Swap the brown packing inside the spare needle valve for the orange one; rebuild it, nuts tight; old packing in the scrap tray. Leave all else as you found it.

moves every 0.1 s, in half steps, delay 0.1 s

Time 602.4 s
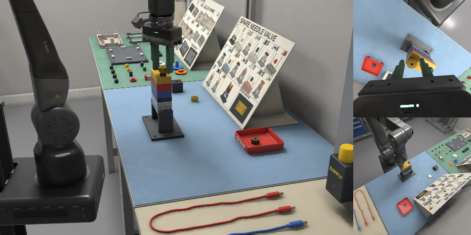C524 R489599553499600501421499561041e403521529

hold
hold
hold
R502500499
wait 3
R500500500500500500497
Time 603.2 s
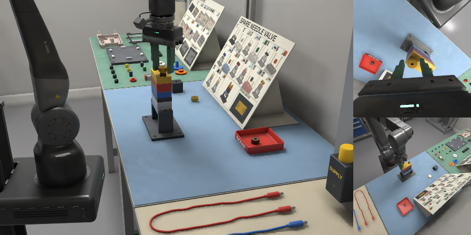C524 R490599553499600501419499559041e403521529

hold
hold
R499498498500500500497
hold
R500500500500500500497
hold
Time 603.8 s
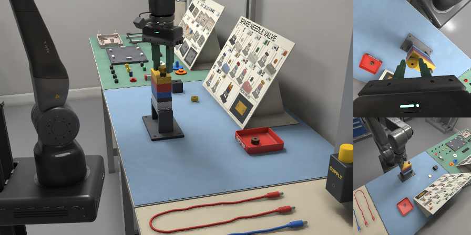C524 R490599552499600501419499559035e403521529

R500500500500500500497
hold
R500500500500500500497
hold
R500500500500500500497
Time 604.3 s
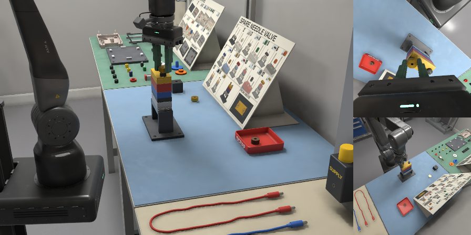C524 R489599553499600501419499559027e403521529

hold
R500500500500500500497
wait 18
R500500500500516500500
R500500500500546500500
R500500500500570500500
R500500500500580500500
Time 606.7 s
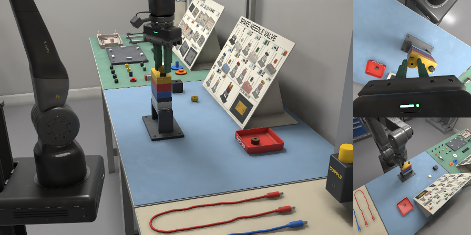C524 R489599553499600501434499576026e403521529

R500500500500580500500
R499500498500578500500
R499500498500580500500
R499500498500580500500
R500500500500580500500
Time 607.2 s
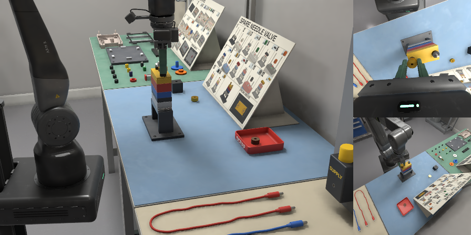C524 R490599553500600501504499600026e402521529

R500500500500580500500
R500500500500578500500
R500500500502578499500
R500500500502580499500
R500500500500580500500
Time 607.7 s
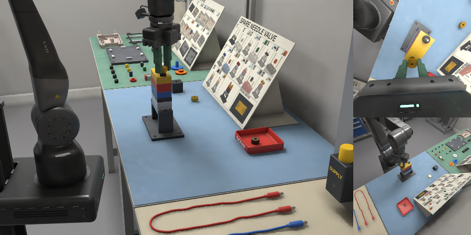C524 R490600553501600501570499571026e402521528

R500500500500580500500
R500500500500580500500
R500500500500580500500
R500500500500580500500
R500500500502578499500
